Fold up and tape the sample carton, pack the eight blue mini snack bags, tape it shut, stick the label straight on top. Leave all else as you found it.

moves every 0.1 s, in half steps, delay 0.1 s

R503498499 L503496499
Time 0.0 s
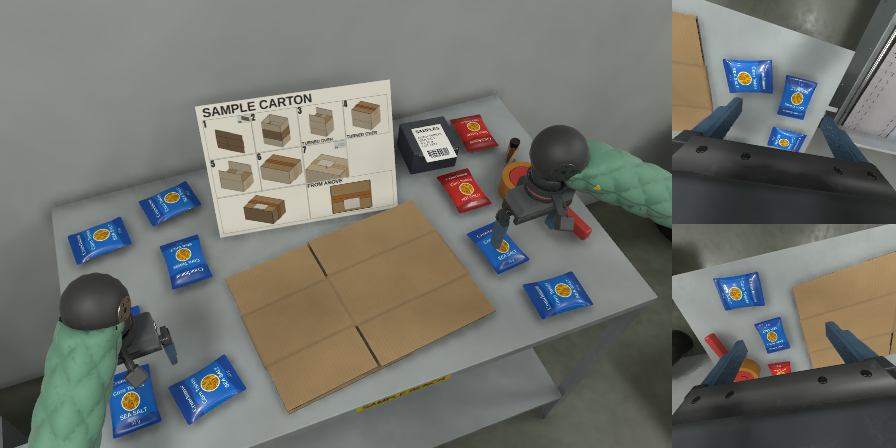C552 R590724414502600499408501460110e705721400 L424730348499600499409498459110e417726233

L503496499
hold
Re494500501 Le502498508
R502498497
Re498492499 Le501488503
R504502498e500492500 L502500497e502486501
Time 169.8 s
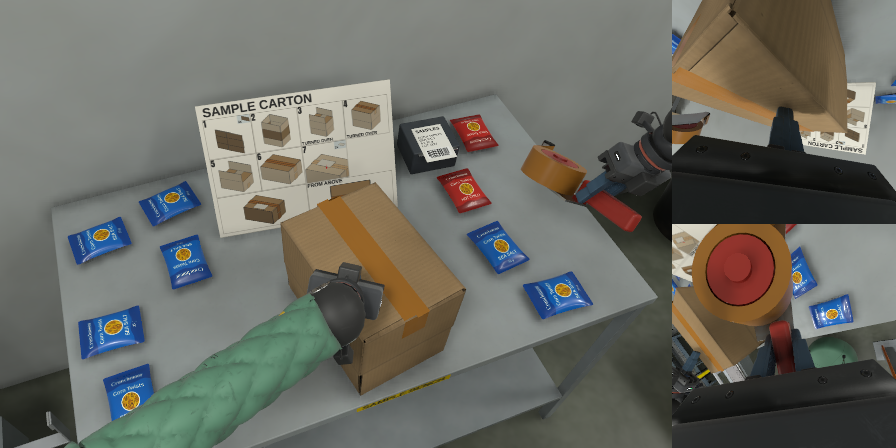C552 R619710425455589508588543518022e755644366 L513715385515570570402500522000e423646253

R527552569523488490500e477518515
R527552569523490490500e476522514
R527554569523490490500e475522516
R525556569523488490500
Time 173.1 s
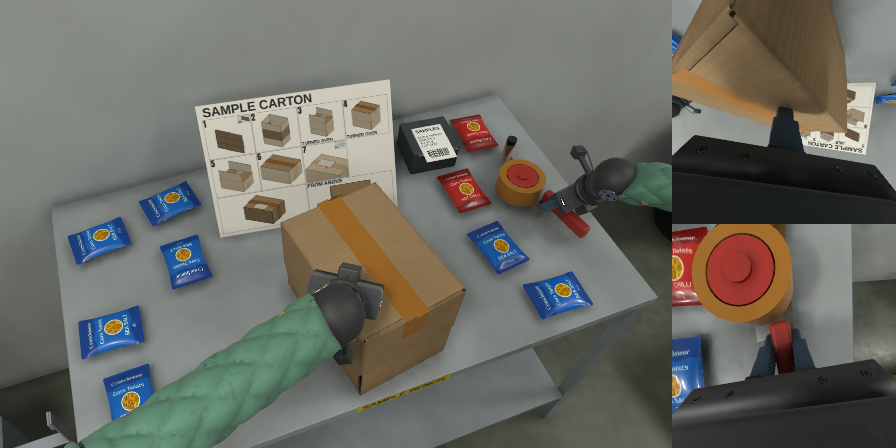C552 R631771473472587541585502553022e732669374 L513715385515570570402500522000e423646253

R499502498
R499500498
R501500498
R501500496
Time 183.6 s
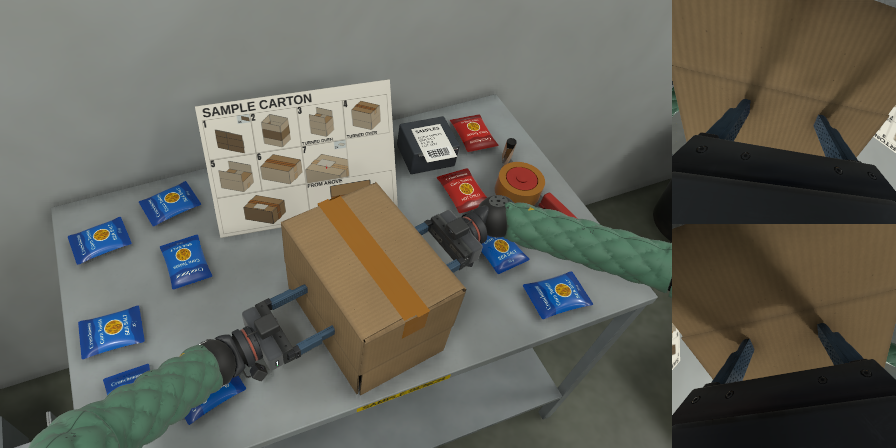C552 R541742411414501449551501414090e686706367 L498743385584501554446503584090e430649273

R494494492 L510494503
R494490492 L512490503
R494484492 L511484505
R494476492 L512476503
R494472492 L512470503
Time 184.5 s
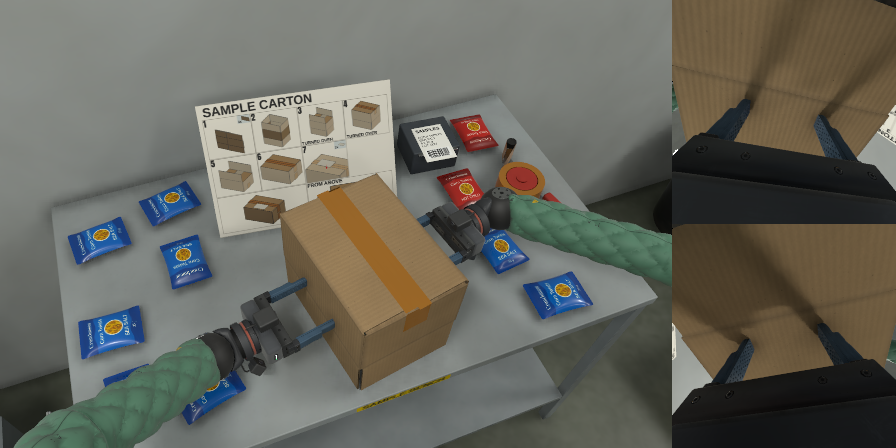C552 R541735411414502449551501414090e689703369 L498735385584501554446503584090e428644270

L512486503
hold
hold
R494494492 L511494505502500501500
R494490492503500503500 L511488505503500503500
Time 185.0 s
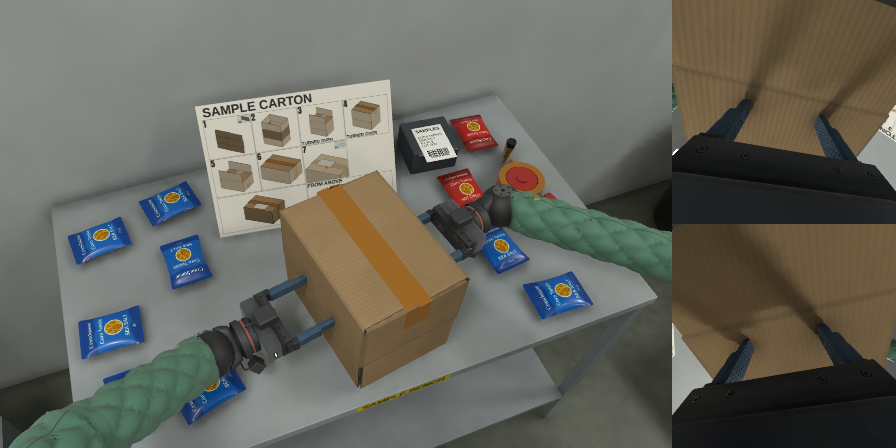C552 R541734411414502449551501414090e689703369 L498734385584501554446503584090e427644269

R494486492507500506500 L511484505507500504500
R494478492511500507500 L511478505511500507500
R494472492514500508500 L514474502514498508500
R493464494520498511500 L514466504520498511500
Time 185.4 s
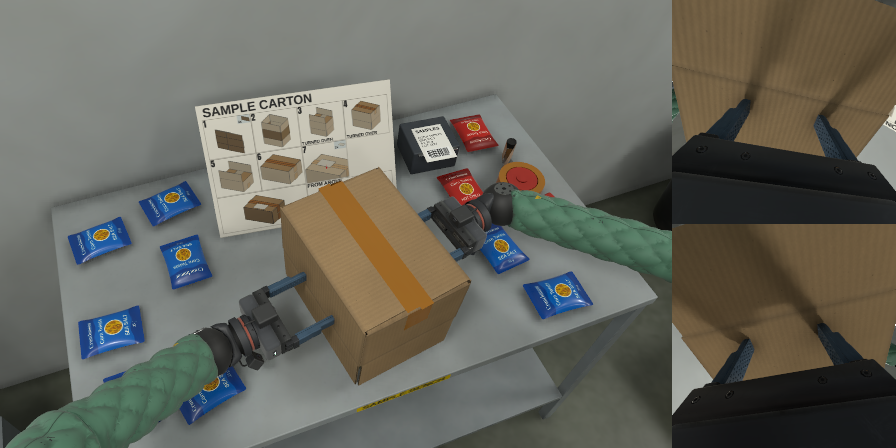C552 R541731411414502449551509414090e690703369 L498731385584501554447495584090e426643267

R493464494523498514500 L511462505523500514500
R493462494526500517500 L511460507526500517500
R493466494528500520500 L511462505528500518500
R494468492530500520500 L511466505532500519500
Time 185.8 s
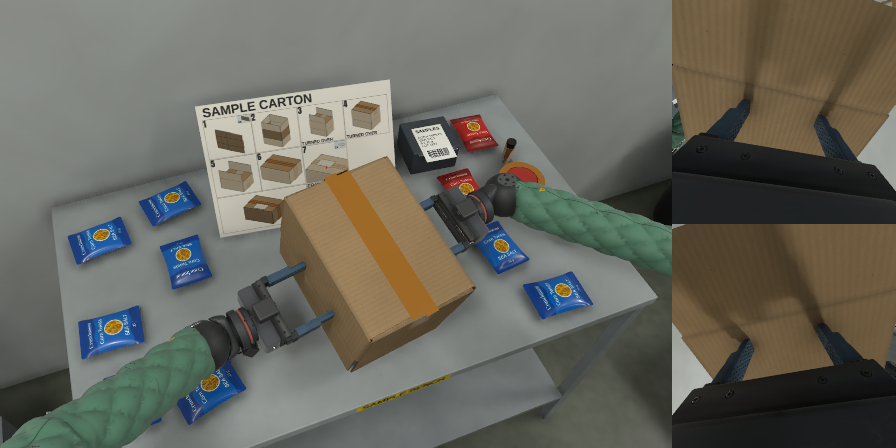C552 R541724411414501449549530418090e691703369 L497724385584500554448474581090e425641263

R494472492532500519500 L511472505532500519500
R493478494532500519500 L511478505532500519500
R493482496532498521500 L511480505532500519500
R494488492530500520500 L511486505532500519500
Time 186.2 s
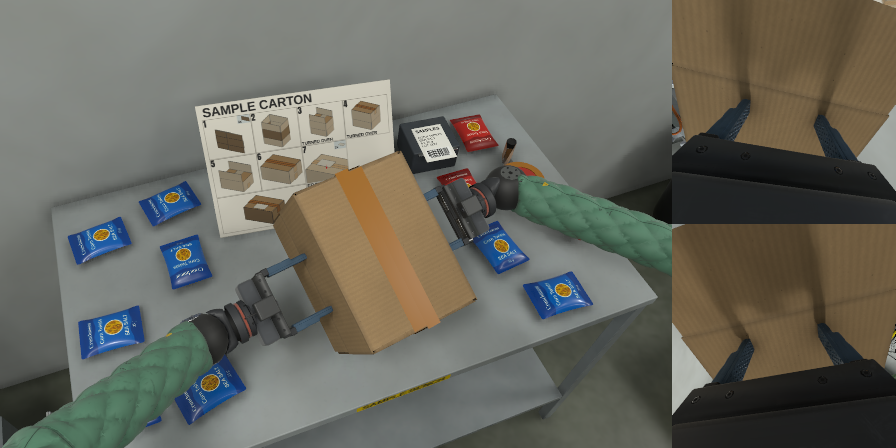C552 R541721411414501449543553427090e690704368 L497721386584500554453450573090e424642260

R493490494532500521500 L511488505532500519500
R494490492532500519500 L511490505532500519500
R493490494532500519500 L511490505532500519500
R494494492532500521500 L511492505532500519500
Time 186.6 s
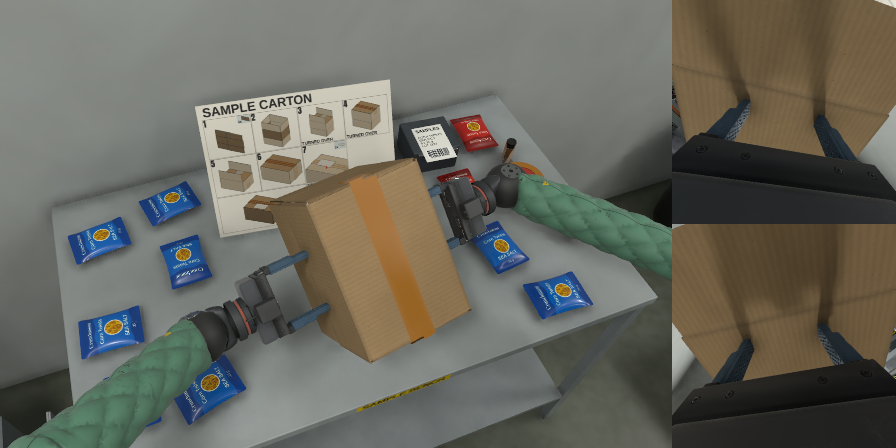C552 R541720412414501450534574442090e690706366 L497720386585499553462429559090e424644257

R493500494530498520500 L512496501530498518500
R493498496530498518500 L512496503530498518500
R493496494532500519500 L511496505532500519500
R493498494532500521500 L511498505532500519500
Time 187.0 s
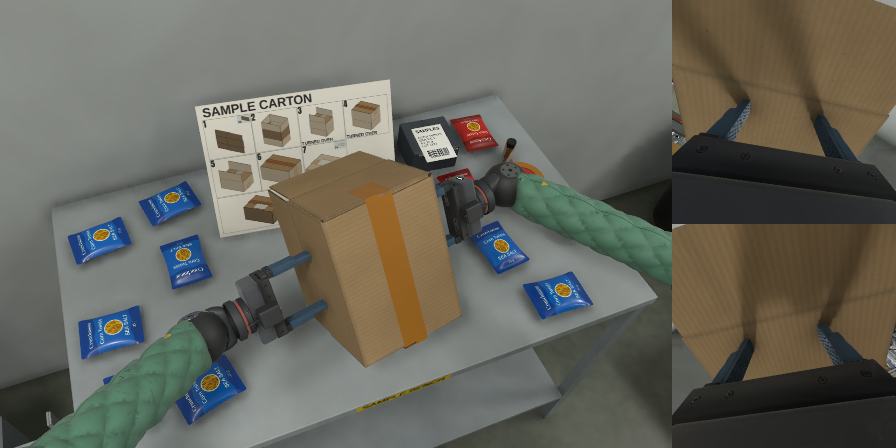C552 R540720412414500449524588460090e688708364 L497720386584499554472413541090e424648255

R493500494532500521500 L511498505532500519500
R493498494530500518500 L511498505532500519500
R493496494532500519500 L511496505532500519500
R493498494532500521500 L512496503530500518500
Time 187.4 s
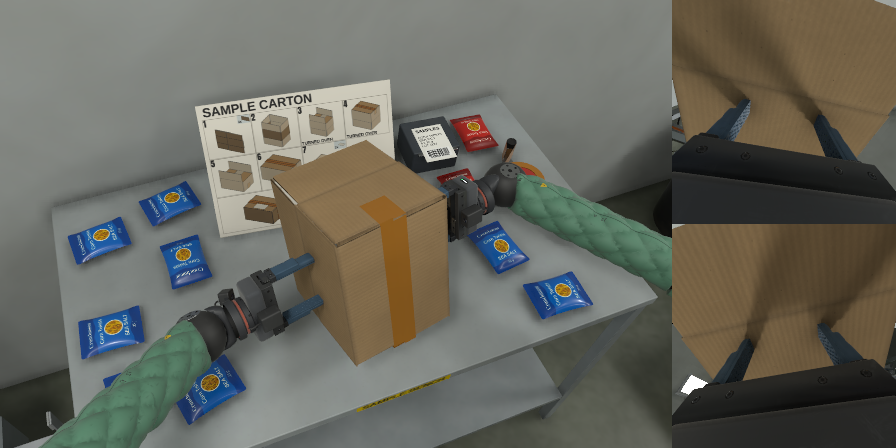C552 R540721413414500449511598481090e686710362 L496720387585498553485403520090e425651253

R493500494530500520500 L511496505530500518500
R493498494532500521500 L511498505532500519500
R493496494532500519500 L511496505532500519500
R493496494532500519500 L511496505532500519500
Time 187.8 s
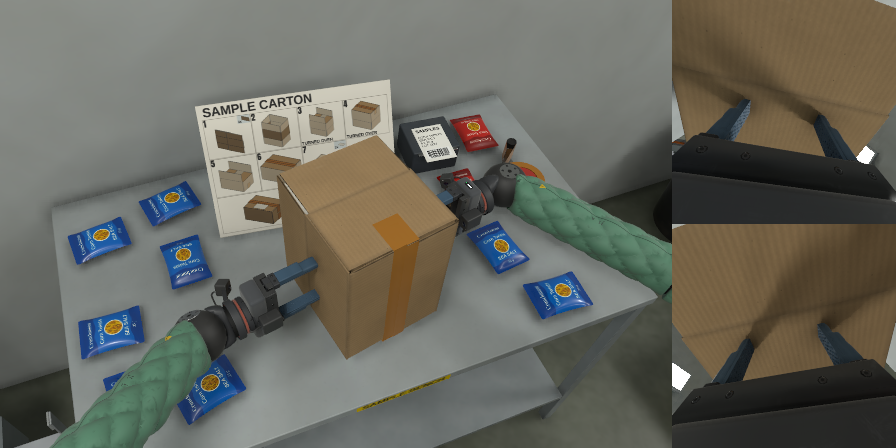C552 R539721414414499449497600503090e684712361 L496721388585498553499400498090e425654252

R493500494530500520500 L511498505530500518500
R493500494532500521500 L511496505532500521500
R493500494532500521500 L511498505532500519500
R493500494532500519500 L511500505532500519500
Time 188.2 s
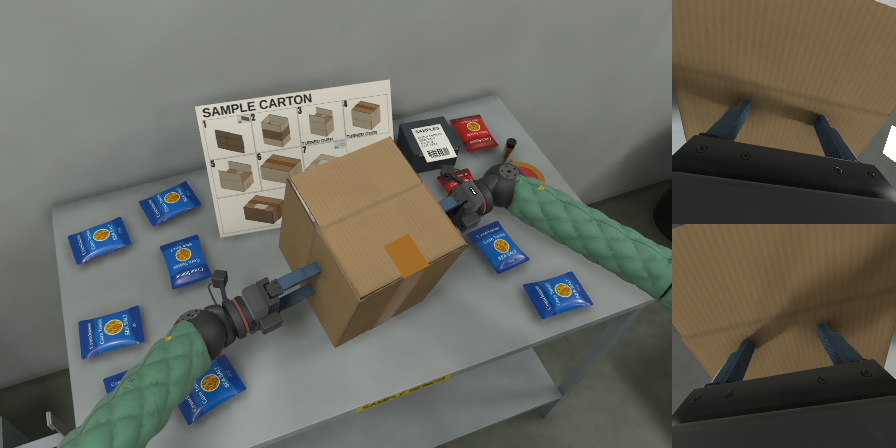C552 R539722414414499449484595525090e682715359 L496721388585498552512404476090e426658250

R493502496532498519500 L511504505532500519500
R493506496532498519500 L511506505532500519500
R493508494532500521500 L511508505532500519500
R493508494530500520500 L511506505530500518500
